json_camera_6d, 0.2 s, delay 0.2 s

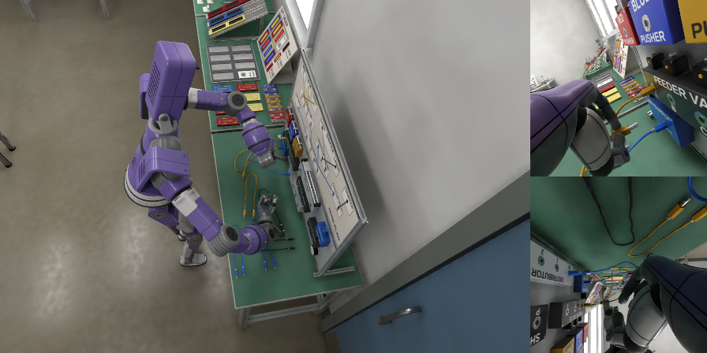R 40 79 1634, 40 -91 13, -49 -9 87, 6, tips 18 32 106, 18 62 107, 6 44 74, -10 41 66. L 30 -141 1772, 10 20 98, 10 97 -21, 1, tips 18 -34 107, 19 -55 108, 7 -45 63, -10 -44 55. Base. Camera 1576, 8 -52 -85
{"right": {"position": [0.040, 0.079, 1.634], "rotation": [0.775, 0.413, 0.478, -0.487, -0.093, 0.869], "gripper": 0.006, "thumb": [0.018, 0.032, 0.106], "index": [0.018, 0.062, 0.107], "middle": [0.006, 0.044, 0.074], "ring": [-0.010, 0.041, 0.066]}, "left": {"position": [0.030, -0.141, 1.772], "rotation": [0.990, -0.118, -0.076, 0.100, 0.973, -0.208], "gripper": 0.001, "thumb": [0.018, -0.034, 0.107], "index": [0.019, -0.055, 0.108], "middle": [0.007, -0.045, 0.063], "ring": [-0.010, -0.044, 0.055]}, "base": [0.000, 0.000, 0.000]}

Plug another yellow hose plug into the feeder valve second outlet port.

{"right": {"position": [0.040, 0.080, 1.634], "rotation": [0.775, 0.413, 0.478, -0.486, -0.093, 0.869], "gripper": 0.007, "thumb": [0.017, 0.031, 0.107], "index": [0.018, 0.063, 0.108], "middle": [0.006, 0.044, 0.075], "ring": [-0.010, 0.041, 0.066]}, "left": {"position": [0.069, -0.151, 1.773], "rotation": [0.984, -0.171, -0.050, 0.161, 0.973, -0.165], "gripper": 0.000, "thumb": [0.019, -0.046, 0.101], "index": [0.021, -0.045, 0.102], "middle": [0.007, -0.045, 0.062], "ring": [-0.010, -0.044, 0.055]}, "base": [0.000, 0.000, 0.000]}
